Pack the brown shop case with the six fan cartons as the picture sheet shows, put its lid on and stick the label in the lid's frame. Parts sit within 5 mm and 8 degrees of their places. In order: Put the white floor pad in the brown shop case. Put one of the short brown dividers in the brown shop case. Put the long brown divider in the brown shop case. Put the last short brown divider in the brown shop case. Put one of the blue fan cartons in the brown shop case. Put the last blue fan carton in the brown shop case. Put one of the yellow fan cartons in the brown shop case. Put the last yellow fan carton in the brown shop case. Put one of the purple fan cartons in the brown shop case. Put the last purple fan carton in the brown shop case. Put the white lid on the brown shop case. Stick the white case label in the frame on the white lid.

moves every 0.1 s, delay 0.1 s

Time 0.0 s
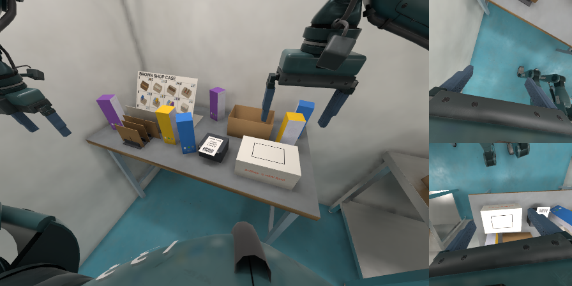C542 R546545316500600500402500520110e606517280 L378569338500600501598500481110e439489301 E510542

hold
R500498500 L500498500
R500492500e500492500 L500492500e500492500
R500485500e500484500 L500485500e500484500
R500478500e500478500 L500478500e500479500
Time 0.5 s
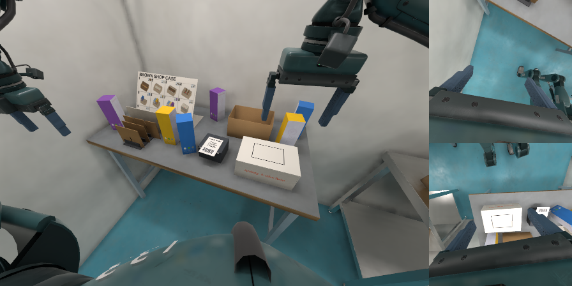C542 R546545316500600500402500520110e606518280 L378568338500600501598500481110e439490301 E510542

R500474500e499477500 L500474500e501478499
R500475500e499478500 L500475500e501478499
R500479500e500479500 L500479500e500479500
R500479500e500479500 L500479500e500479500
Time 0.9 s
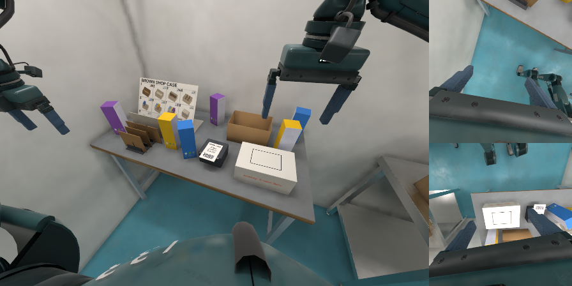C542 R546543316500600500402500520110e606518280 L378567338500600501598500481110e439490301 E510542

R500479500e500479500 L500479500e500479500
R500479500e500479500 L500479500e500479500
R500480500e500479500 L500480500e500479500
R500480500e500479500 L500480500e500479500
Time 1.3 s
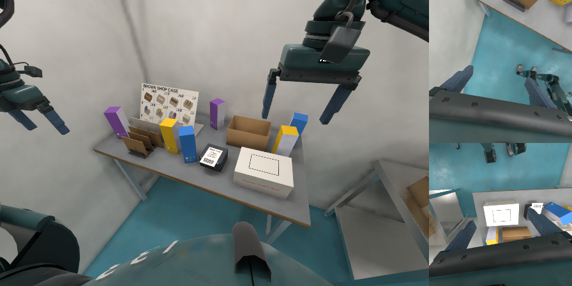C542 R546543316500600500402500520110e606518280 L378567338500600501598500481110e439490301 E510542

R500480500e500480500 L500481500e500480501
R500484500e501482500 L500484500e499481501
R500491500e501487500 L500490500e499486501
R500497500 L500497500
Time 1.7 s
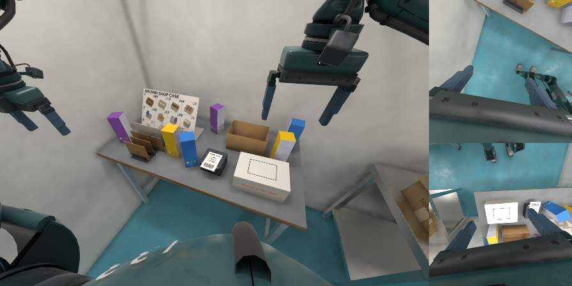C542 R546544316499600500402500520110e606518280 L378568338500600501598500481110e439490301 E510542

hold
hold
hold
hold
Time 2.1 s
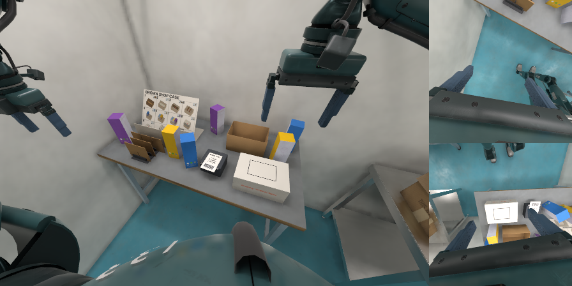C542 R546545316499600500402500520110e606517280 L378569338500600501598500481110e439489301 E510542

hold
L499499500
L498499499500501500500
L497499498499502501500e502502502
L497499497499502501500e504503504
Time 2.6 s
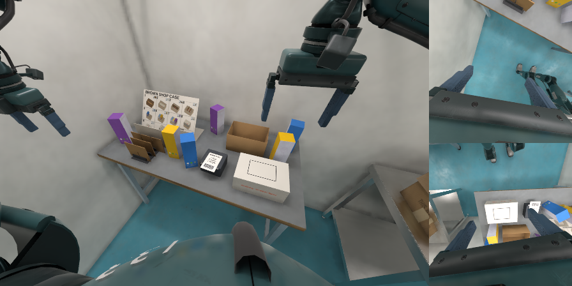C542 R546545316500600500402500520110e606517280 L377568338500600501598500480110e439489301 E510542

L496498497499503501500e504504504
L495498496499504501500e503504504
L494497496499504502500e504506505
L493496496499505502500e505506506
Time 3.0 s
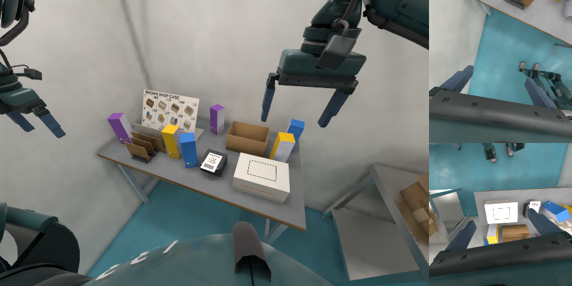C542 R546545316500600500402500520110e606517280 L376568337498600499597502475110e440491303 E510542

L492496495499506503500e505507507
L492495495498507503500e506508507
L492494495498507503500e506510507
L492492496498508503500e507511508
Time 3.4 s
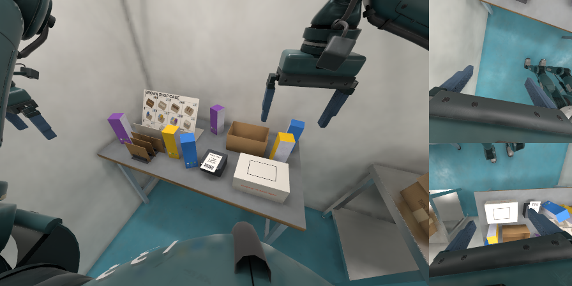C542 R546545316500600500402500520110e606517280 L372566335494600497594505466110e442494306 E510542

L492491496498510504500e508512509
L492489497498511504500e509513509
L492488498498512505500e509514509
L493487499498514505500e509515509
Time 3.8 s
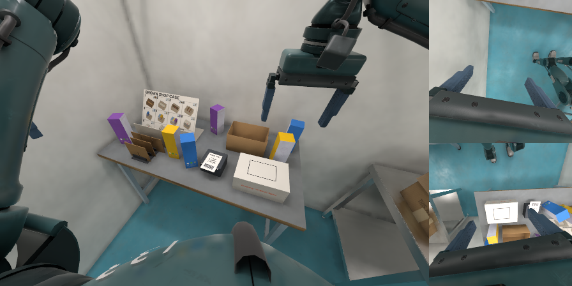C542 R546545316500600500402500520110e606517280 L369562333488599496588509453110e445499309 E510542

L495486501497515505500e511516509
L496484503496516506500e510518510
L497483505496518507500e511519510
L500482507496520507500e511520509
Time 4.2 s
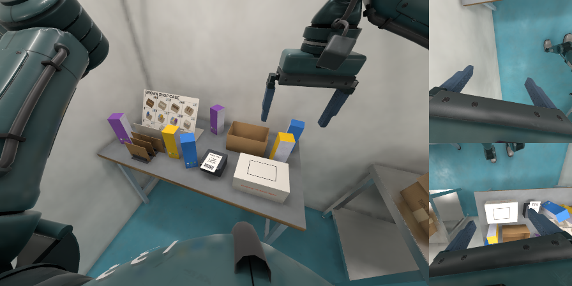C542 R546545316500600500402500520110e606517280 L367556334479598495574513434110e449506313 E510542

L503481509495522507500e512521508
L505480512494523507500e512524508
L508480516493525508500e512525508
L512481519492528508500e512527507
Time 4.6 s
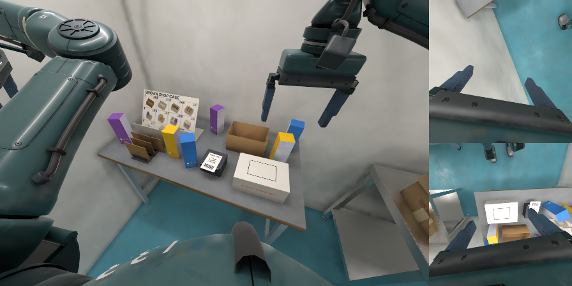C542 R546545316500600500402500520110e606517280 L368547338467594497547513413110e454515317 E510542

L517482521491530509500e515526505
L522483524490531509500e515528504
L527485527488533509500e514530503
L532489529486536509500e514530502
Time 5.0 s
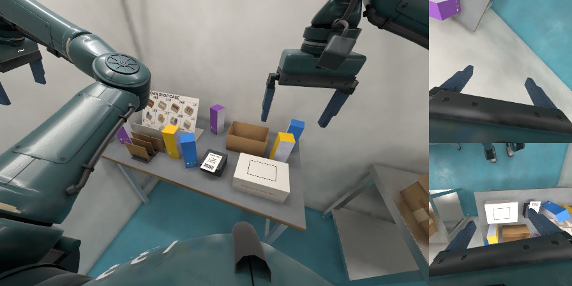C542 R546545316500600500402500520110e606517280 L376540347455589502503503400110e460526319 E510542

L538492531484538510500e516531500
L544496531482539510500e514534499
L550502532480541510500e515535496
L555508531478543510500e515533495
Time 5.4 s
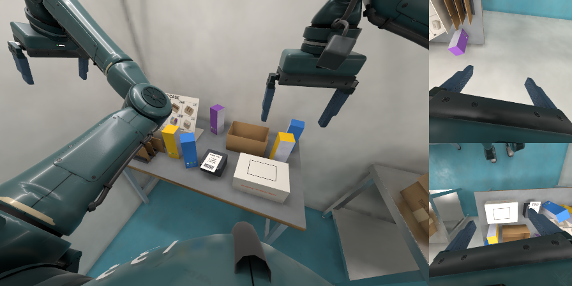C542 R546545316500600500402500520110e606517280 L393537360445583509451477416110e466539319 E510542

L561513529476544511500e515534493
L565518526474544512500e513536491
L559517520476540513500e508533491
L541509512483528514500e498529494
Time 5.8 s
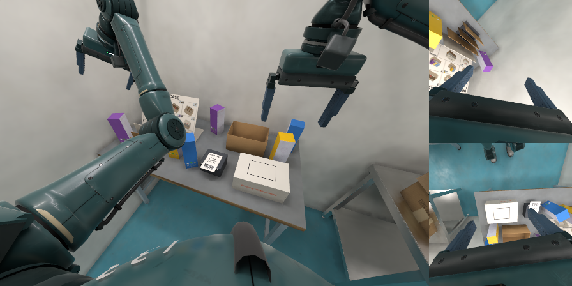C542 R546545316500600500402500520110e606517280 L419543371440578518421444474110e473554316 E510542

L514493505494512517500e483522500
L490477501505499519500e469517504
L478467497513491521500e459513506
L477465495517489523500e455512505
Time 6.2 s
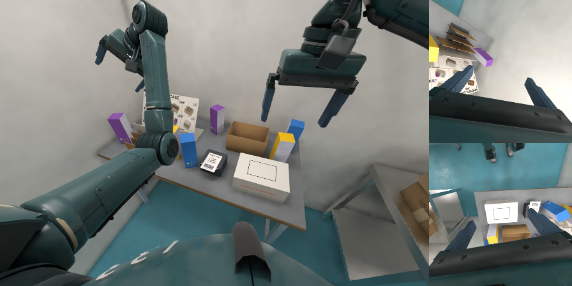C542 R546545316499600500402500520110e606517280 L423538373424561523436424488110e467564315 E510542

L482469495517490524500e454511502
L488475497516493524500e453510499
L493481498514495525500e453509496
L497490499511497525500e452508493
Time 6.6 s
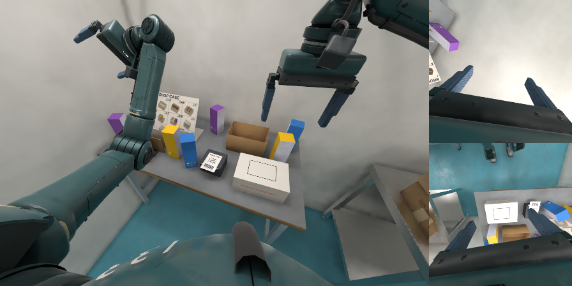C542 R546545316499600500402499520110e606517280 L417526372406525522468414461110e448569316 E510542

L499498501509499525500e451505491
L499506502507501525500e452504488
L497508502506502527500e452501485
L495500499505501533500e450496482
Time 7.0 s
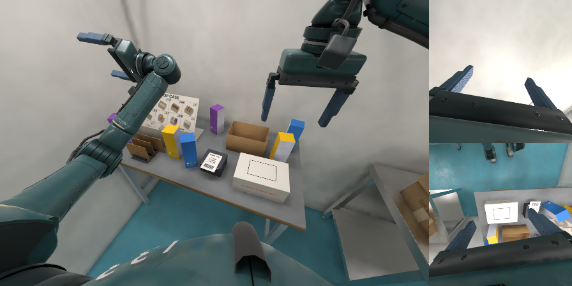C542 R546545316499600500402500520110e606517280 L416526372404486522501414450110e428571313 E510542

L496479494506500542500e449489480
L504458488507499551500e449482478
L517451484506497558500e451476476
L529461484503494560500e454474473
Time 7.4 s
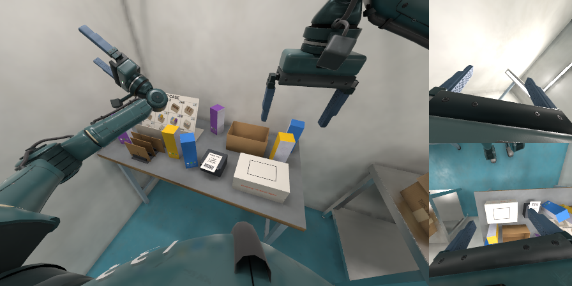C542 R546545316499600500402500520110e606517280 L416515369433428518552437442110e406567305 E510542

L537479485500491560500e459475471
L541496485500489556500e465478470
L545505481504488550500e475480477
L550507475511488543500e485483486
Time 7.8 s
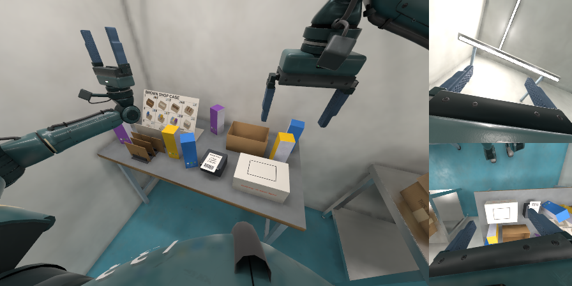C542 R546545316499600500402500520110e606517280 L432508362507401513588500452110e389557293 E510542

L554505468519489536500e493487494
L555505462526490530500e499490501
L554507458531492526500
L551511459533493524500
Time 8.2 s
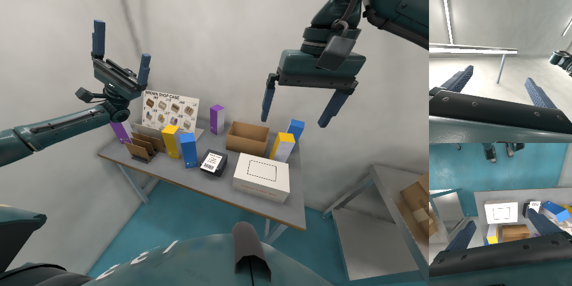C542 R546545316500600500402500520110e606517280 L454511348554416492580554475110e385552289 E510542

L546517461535493522500
L541522464536494520500
L535526468537495518500e504490507
L530530473537496517500e504489507
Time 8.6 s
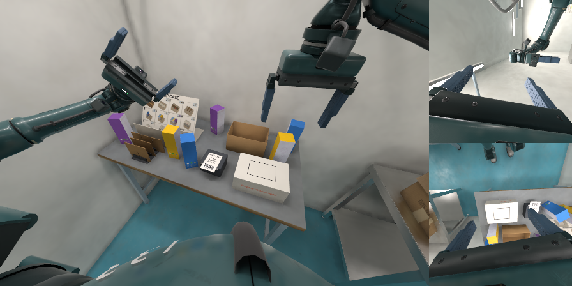C542 R546545316500600500402500520110e606517280 L472519333578448465560579515110e386549291 E510542

L524533479537497516500e503489505
L519535485537498515500
L515536490538499513500
L510536494539501512500e503490505
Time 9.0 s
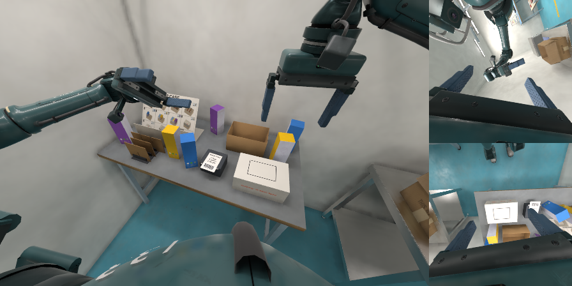C542 R546545316500600500402500520110e606517280 L481533325587490452541569559110e387545293 E510542

L505537498541503510500e502488504
L500537503542507509500e504489505
L495536506542511508500e505490506
L492533509540514508500e506488506
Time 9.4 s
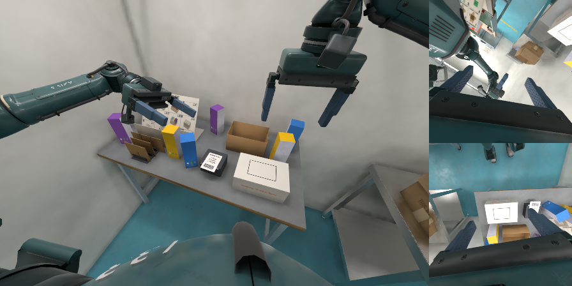C542 R546545316500600500402500520110e606517280 L483549325582531453539529587110e388540295 E510542

L489530510536517507500e506488506
L487526512532518507500e506491506
L485522513530519507500e505491505
L484520513527519508500e505489504
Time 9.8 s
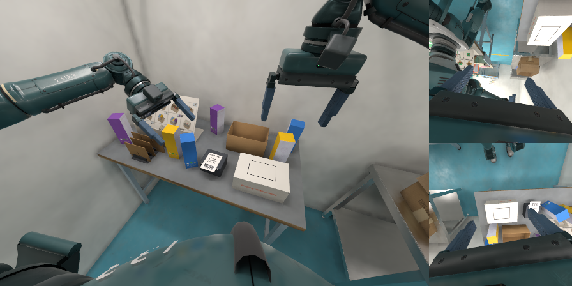C542 R546545316499600500402500520110e606517280 L478561329567562459559489580110e390536297 E510542

L482517514525519508500e505490504
L482514515523519508500e504489502
L482511516521519508500e505488503
L482510515519518509500e504490502
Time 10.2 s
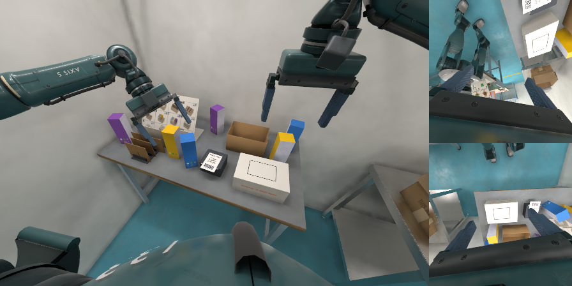C542 R546545316500600500402500520110e606517280 L471568336549582469580472553110e392532299 E510542

L481507515517517509500e504491502
L482505515515516509500e504492502
L482503515513516509500e504492502
L483502514511515509500
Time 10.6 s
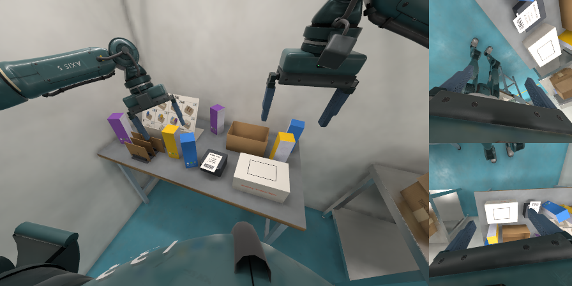C542 R546545316500600500402500520110e606517280 L463570342531593481593474524110e394528299 E510542

L484501513510513509500
L485500512509512509500
L486498510508512508500e502493500
L487497510507511507500e502492500
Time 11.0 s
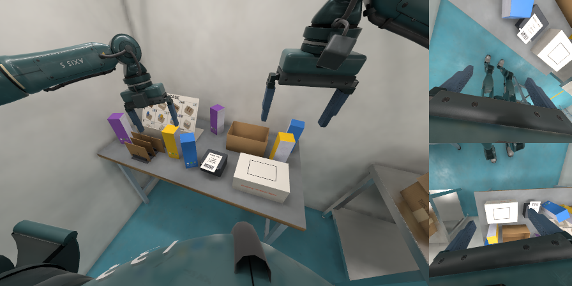C542 R546545316500600500402500520110e606517280 L457571347516598490599485502110e395526300 E510542

L488498509506509507500e502493500
L490498508505508506500
L492498506504507505500
L493498505503505505500
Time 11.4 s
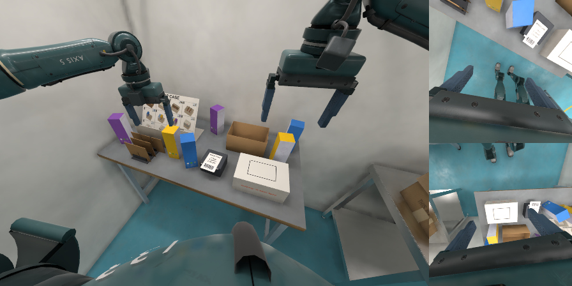C542 R546545316500600500402500520110e606517280 L452570351506600497599494488110e396523300 E510542

L494498504502504504500
L495498504502503503500
L497499503501502502500
hold
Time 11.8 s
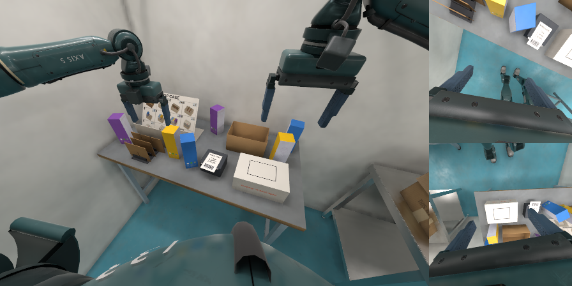C542 R546545316500600500402500520110e606517280 L450569353500600500598500482110e397523300 E510542

L499500500500501500500
hold
L500500500
hold
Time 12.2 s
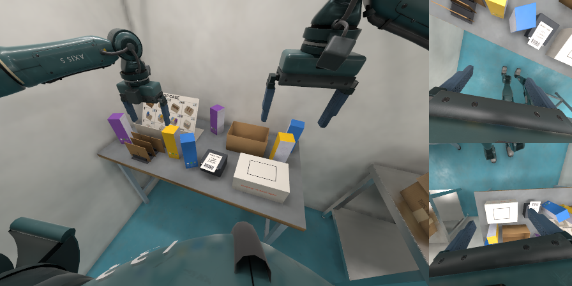C542 R546545316500600500402500520110e606517280 L449569353500600500598500481110e397522300 E510542

E496500
E480500
E462500
E456500
E467500
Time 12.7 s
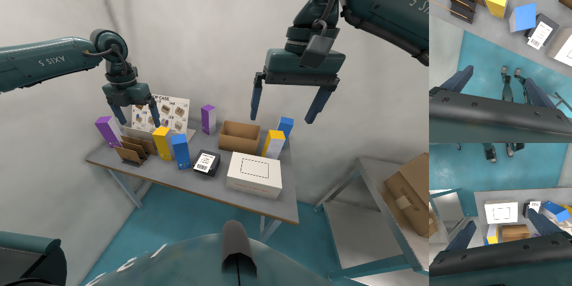C542 R538545319500600500401500511110e601517289 L438569348500600500600500490110e391522290 E505542

hold
hold
hold
hold
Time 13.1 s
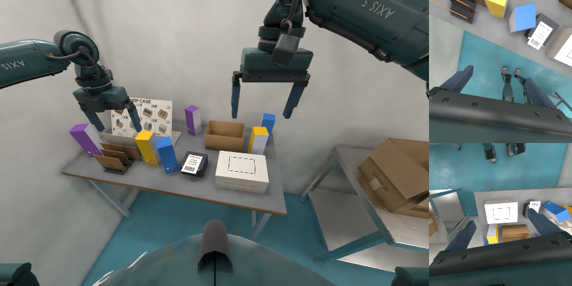C542 R530545322500600500400500502110e595517298 L428569342500600500600500499110e386522280 E500542

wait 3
B503503503
B507507508
B512513515
B516518520
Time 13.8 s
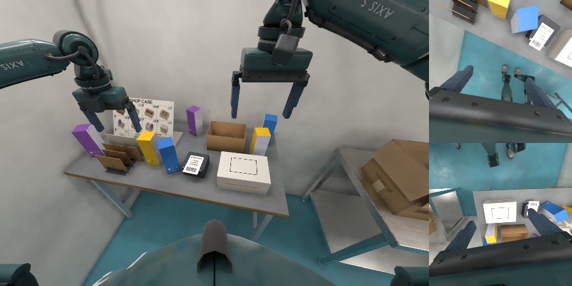C542 R529545322499600500400499502110e596517297 L428569342500600500600500499110e386523281 E500542

B521522525
B525526530
B528530534
B530533538
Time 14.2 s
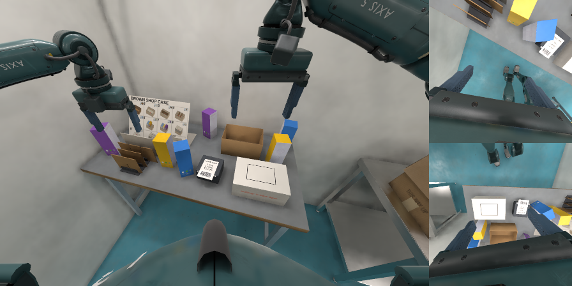C542 R529545322499600500400499502110e597517295 L428569342500600500600500499110e387522280 E500542

B532536540
B534538543
B536539544
B536539545
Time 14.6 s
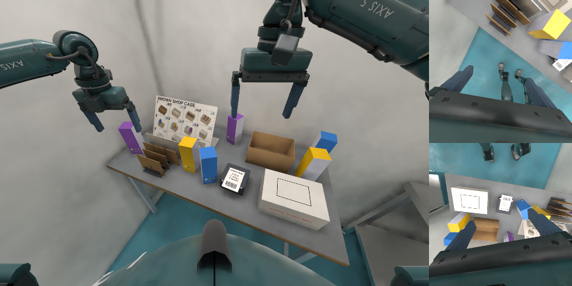C542 R530545322500600500400500502110e598517294 L428569342500600500600500499110e388522280 E500542

B536540545
B535539544
B534537542
B532535540
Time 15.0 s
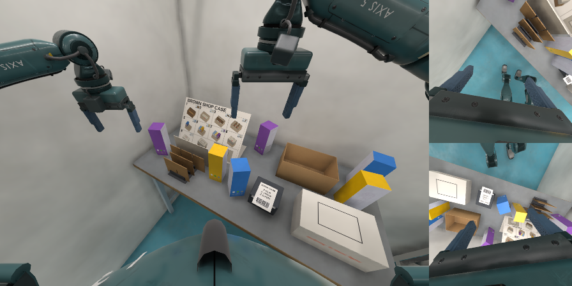C542 R530545322500600500400500502110e599517294 L428569341500600500600500499110e388522280 E500542

B529533537
B526529533
L500499499 B523525529
B520521524
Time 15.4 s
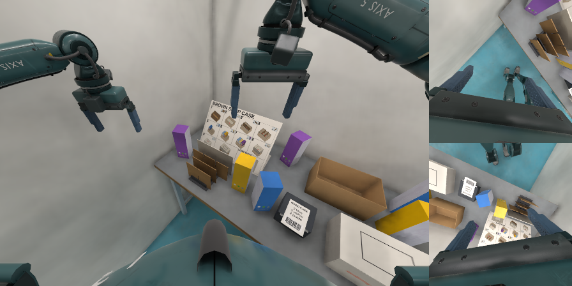C542 R530545322500600500400500502110e598517295 L428569341500600500600500499110e388522280 E500542

B515516518
B511511513
B506506508
hold
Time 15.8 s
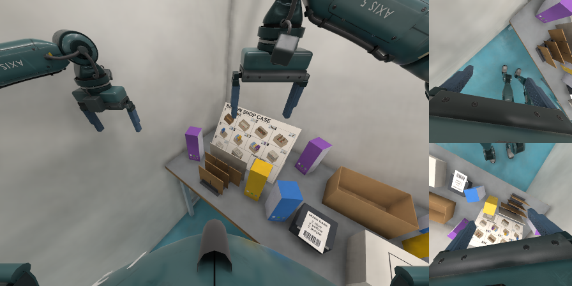C542 R530545322500600500400500502110e596517297 L428569341500600500600500499110e386522280 E500542

hold
hold
hold
hold
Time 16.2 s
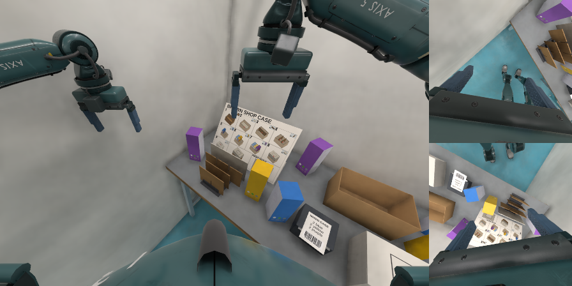C542 R530545322500600500400500502110e595517298 L428569341500600500600500499110e385522280 E500542

hold
hold
R497514512500515500460e499493498
R493529524500530500460e497488497
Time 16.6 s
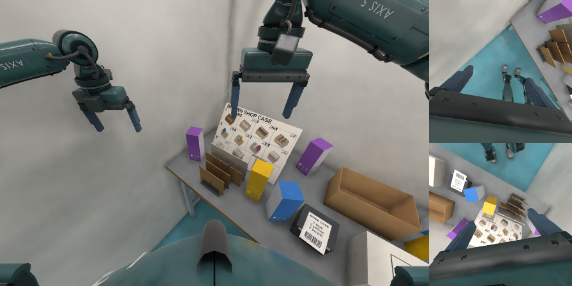C542 R529546323499600500400499504110e595517298 L428569341500600500600500499110e385522280 E500542

R492535529500536500460e492495502
R492535530500537500460e489504507
R492535530500537500460
R492535529500537500460
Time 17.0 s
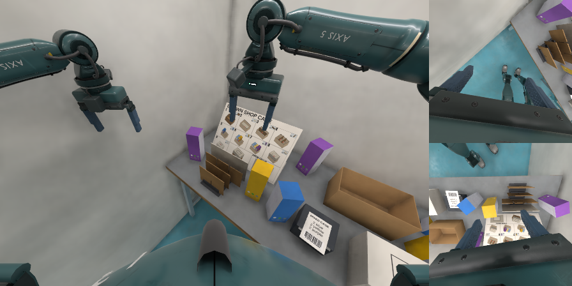C542 R527560335500600499415500553078e592516299 L428569341500600500600500499110e386522280 E500542

R492536529501537500460
R492535530501537500466
R492535530501537501500
R492535529501536501500
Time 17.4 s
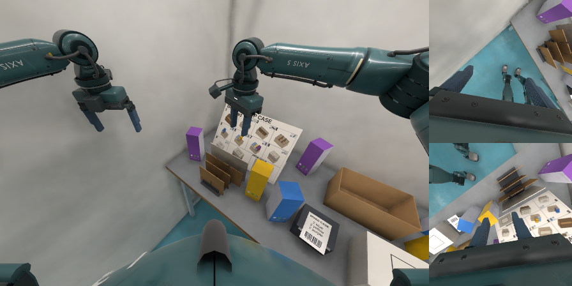C542 R524575347500600500455500589042e585521303 L428569341500600500600500499110e386522280 E500542

R492535529500536500500
R492535530500537500500
R492536530500537500500
R492535529501537500500
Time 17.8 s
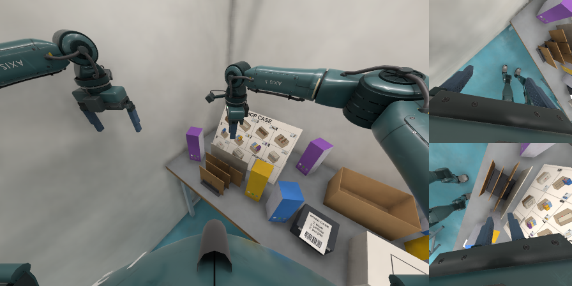C542 R521590360500600499507501600030e576529308 L428569341500600500600500499110e386522280 E500542

R492535529501536500500
R492534528500535500500
R493527522500527500500
R496518514500518500500
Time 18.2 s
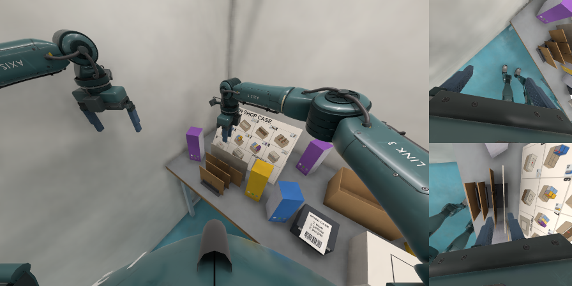C542 R518604372500600499555501583030e562539310 L428569341500600500600500499110e386522280 E500542

R498508507501509500500
hold
hold
hold
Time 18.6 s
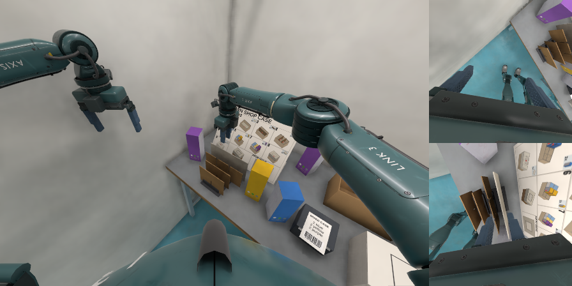C542 R517607374500600500565500576030e556542311 L428569341500600500600500499110e386522280 E500542

R507520496
R512540492
R512547492
R506540496
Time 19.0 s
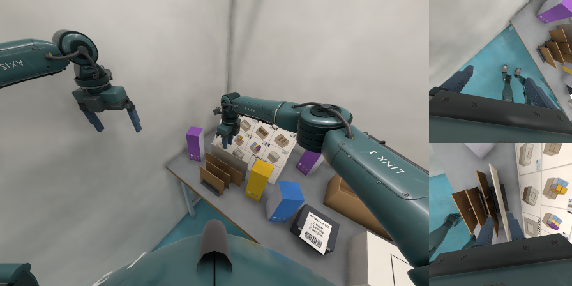C542 R520618372500600500564500577030e559546310 L428569341500600500600500499110e385522280 E500542

R501532498
R500524499
R500514500
hold
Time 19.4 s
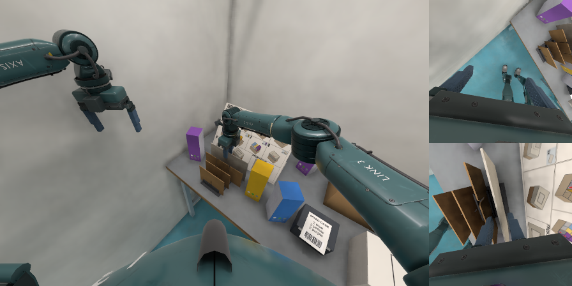C542 R521630371500600500564500577030e558554310 L428569341500600500600500499110e386522280 E500542

hold
hold
R501500500500500500470
hold
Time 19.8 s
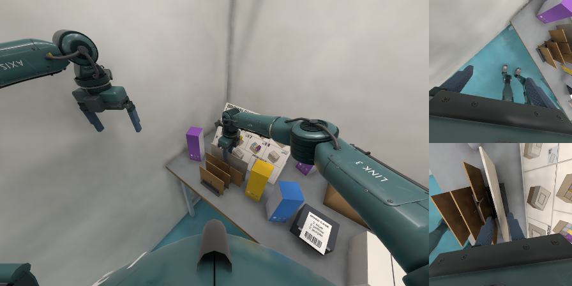C542 R521631371500600500564500577030e558554309 L428569341500600500600500499110e386522280 E500542

R500500500
hold
hold
hold
